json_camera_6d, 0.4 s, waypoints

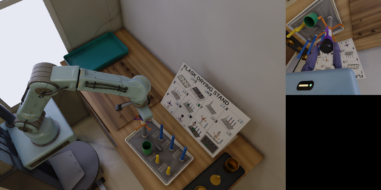R -9 75 1000, 5 52 85, -47 -74 48, 39. Base. Camera 1145, -5 -54 -84
{"arm": {"position": [-0.009, 0.075, 1.000], "rotation": [-0.882, 0.421, -0.209, -0.468, -0.741, 0.481], "gripper": 0.039}, "base": [0.000, 0.000, 0.000]}

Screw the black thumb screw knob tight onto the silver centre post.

{"arm": {"position": [-0.018, 0.086, 0.994], "rotation": [-0.231, 0.834, -0.501, -0.972, -0.176, 0.156], "gripper": 0.039}, "base": [0.000, 0.000, 0.000]}
